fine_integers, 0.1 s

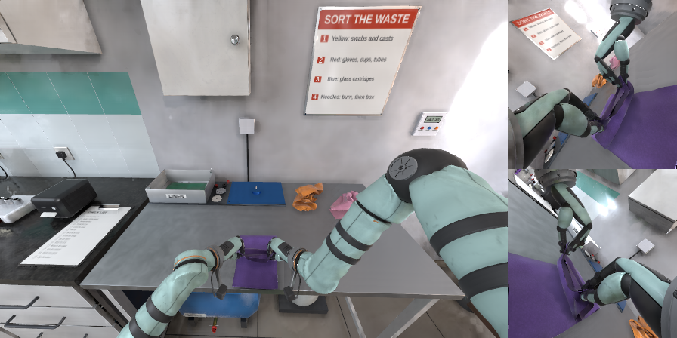R 461 -46 67, 34 24 -91, 74 53 42, 0, tips 13 32 106, 20 41 105, 7 41 107. L 462 53 70, 35 -25 -90, -73 53 -43, 0, tips 13 -32 105, 16 -42 105, 3 -40 107. Base. Head 1 27. Camera 110 2 597, 87 2 -50, 2 -100 0
46148,-4569,6736,13176,25754,5619,0,1287,3187,10562,1969,4142,10533,670,4052,10663,46208,5334,6986,-13183,25652,-5794,0,1254,-3197,10526,1564,-4212,10529,297,-4042,10664,0,0,0,247,4734

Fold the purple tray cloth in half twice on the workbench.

43828,-4577,4663,12125,25561,7112,0,1525,5443,9658,1589,2814,9970,417,3204,10241,43968,5397,4905,-12155,25500,-7217,0,1524,-5315,9674,1645,-2797,9977,412,-3192,10165,-7,-6,-1,266,4745
